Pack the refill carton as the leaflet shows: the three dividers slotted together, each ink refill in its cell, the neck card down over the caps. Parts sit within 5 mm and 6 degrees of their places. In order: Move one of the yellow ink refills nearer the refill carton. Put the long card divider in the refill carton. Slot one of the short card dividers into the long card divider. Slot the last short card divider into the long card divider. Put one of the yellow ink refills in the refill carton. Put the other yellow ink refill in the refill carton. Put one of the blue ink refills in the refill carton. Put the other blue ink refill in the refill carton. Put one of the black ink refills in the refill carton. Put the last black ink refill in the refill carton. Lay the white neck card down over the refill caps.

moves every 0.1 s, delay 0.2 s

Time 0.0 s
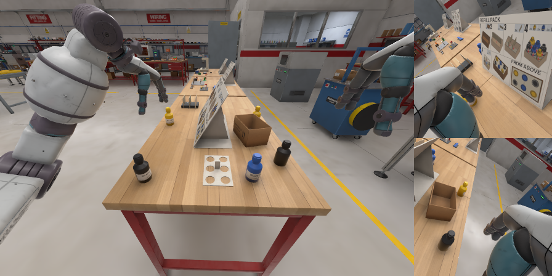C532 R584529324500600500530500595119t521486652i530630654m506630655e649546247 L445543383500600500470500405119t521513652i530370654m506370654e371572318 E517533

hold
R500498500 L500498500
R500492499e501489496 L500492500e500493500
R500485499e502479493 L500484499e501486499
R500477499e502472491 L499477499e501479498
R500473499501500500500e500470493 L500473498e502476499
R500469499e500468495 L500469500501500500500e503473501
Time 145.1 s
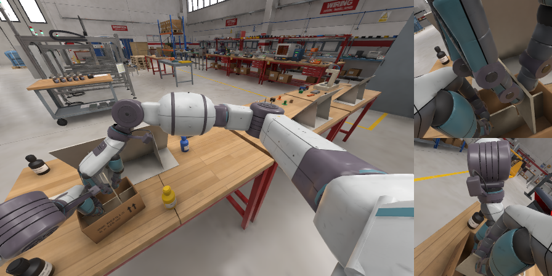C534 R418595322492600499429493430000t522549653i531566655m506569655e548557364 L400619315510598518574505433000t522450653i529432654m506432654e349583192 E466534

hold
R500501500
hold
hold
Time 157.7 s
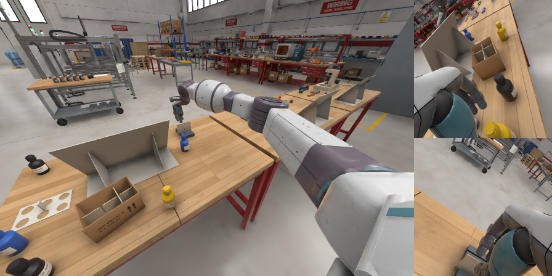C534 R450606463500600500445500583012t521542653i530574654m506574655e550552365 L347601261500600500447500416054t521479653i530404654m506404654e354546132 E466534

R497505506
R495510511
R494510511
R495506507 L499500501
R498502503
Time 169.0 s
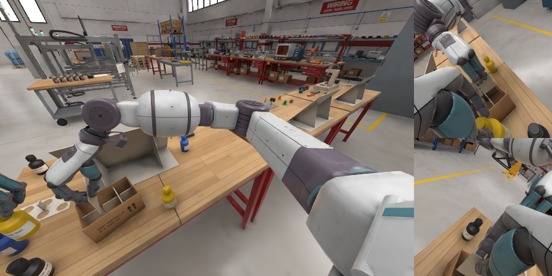C534 R408591312493600498428494431000t522548653i529567654m506566654e535555364 L370582294500600501416500446020t522465653i530425654m506423654e343557176 E466534

R501502500501496501500
R502503499501495501500
R502504499501495501500
R502504499502496501500
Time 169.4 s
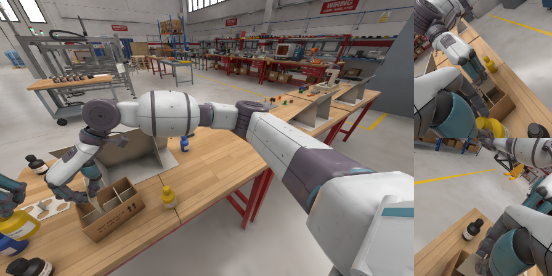C534 R408592312492600498431493428000t522548653i529567654m506566654e534556364 L370582294500600501416501446020t522465653i530425654m506423654e343557176 E466534

R501504500501497501500
R501504500
R501504500
R501503500
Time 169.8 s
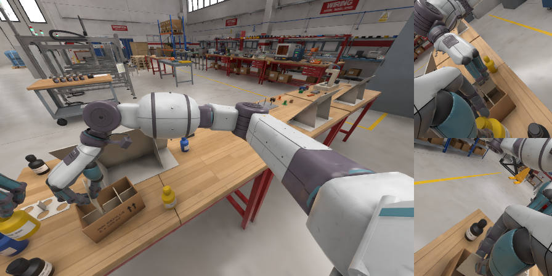C534 R408593311490600499435493424000t522548653i529567654m506566654e535557364 L370582294500600501416501446020t522465653i530425654m506423654e343557176 E466534

R501502500
R501502499500500499500
R501501499
R501501500499500499500
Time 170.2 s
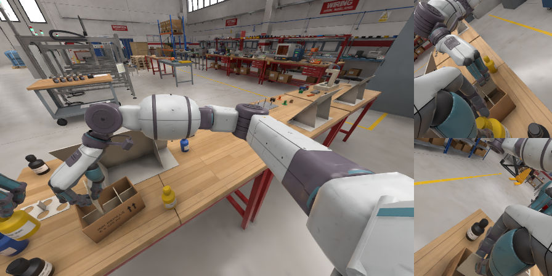C534 R409595311490600499435493424000t522548653i529567654m506566654e535558363 L370582294500600501416501446020t522465653i530425654m506423654e343557176 E466534

R500501502498500498500
R499502502498500498500
R498502502498500498500
R498503501498500498500
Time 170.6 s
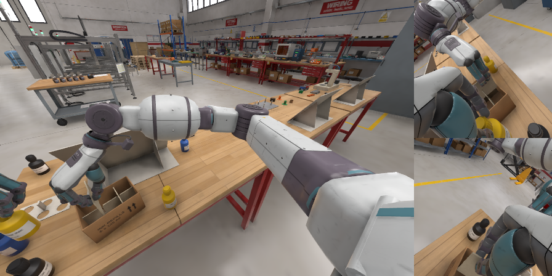C534 R409595312493600498435494424000t522548653i529567654m506566654e534558363 L370582294500600501416500446020t522465653i530425654m506423654e343557176 E466534

R498504501e496498500
R498504501499500499500
R499504501
R500505501
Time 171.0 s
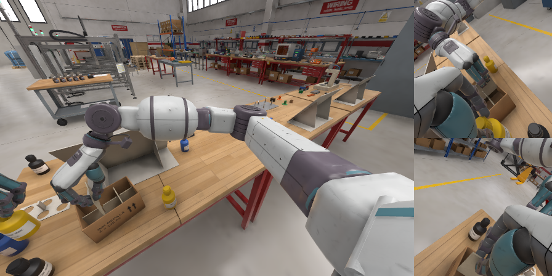C534 R408596312495600495435493424000t522548653i529567654m506566654e533558363 L370582294500600501416500446020t522465653i530425654m506423654e343557176 E466534

R501507500
R501507500
R500507500
R500506500
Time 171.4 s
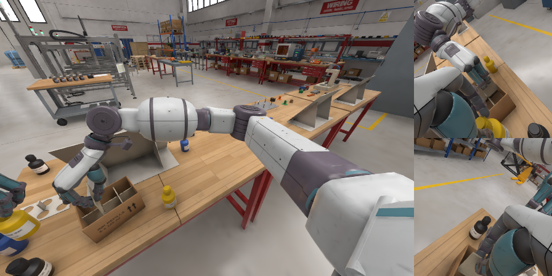C534 R408599312495600495435493424000t522548653i529567654m506566654e533559363 L370581294500600501416501446020t522465653i530425654m506423654e343557176 E466534

R500505500
R500504500
R500502500
Lt501486496i499506498m500509496
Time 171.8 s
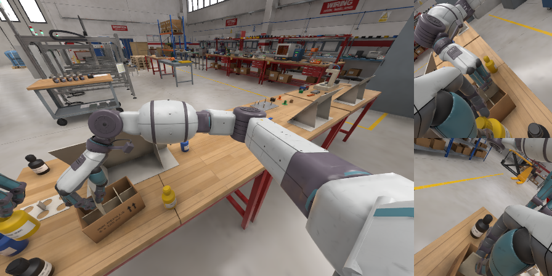C534 R408601312495600495435493424000t522548653i529567654m506566654e533561363 L370581294500600501416501446020t522465653i530425654m506423654e343557176 E466534

hold
hold
R500501500
R501503500
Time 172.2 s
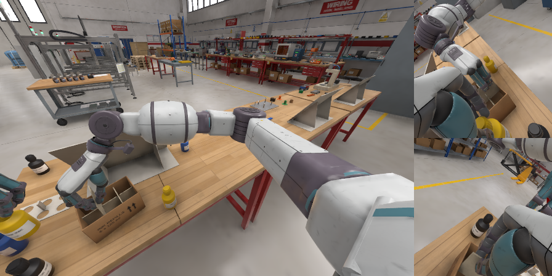C534 R408601312495600495435493424000t522548653i529567654m506566654e533561363 L370581294500600501416501446020t522465653i529425654m505423654e343557176 E466534

R501506500
R500508500
R499509500
R500509499
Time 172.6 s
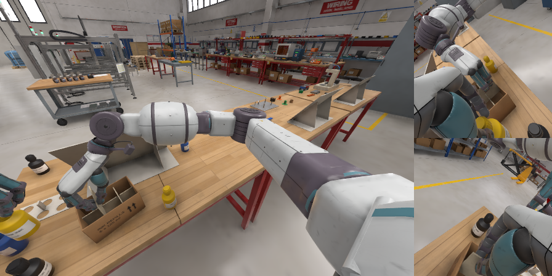C534 R408603312495600495435493424000t522548653i529567654m506566654e534562363 L370581294500600501416501446020t523464653i529425654m505424654e343557176 E466534

R500508500
R500507500 Lt499486496
R500506500
R500506500
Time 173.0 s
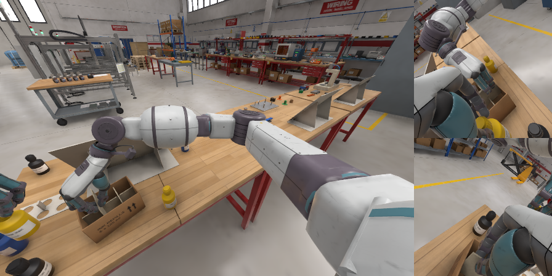C534 R408606312495600495435493424000t522548653i529567654m506566654e534564362 L370581293500600501416501446020t523464653i529425654m505424654e343557176 E466534

R500505500
R500505499
R500505499e499498500
R500506499
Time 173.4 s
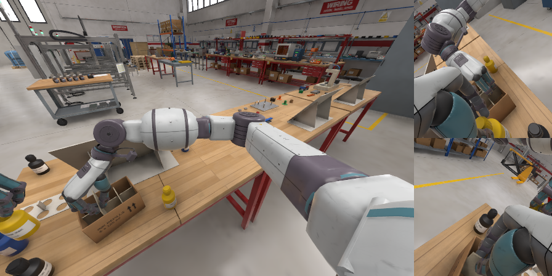C534 R408608312495600495435493424000t522548653i529567654m506566654e534565362 L370581293500600501416501446020t522465653i529425654m505423654e343557176 E466534

R500507500
R500509500
R499509500
R499508500
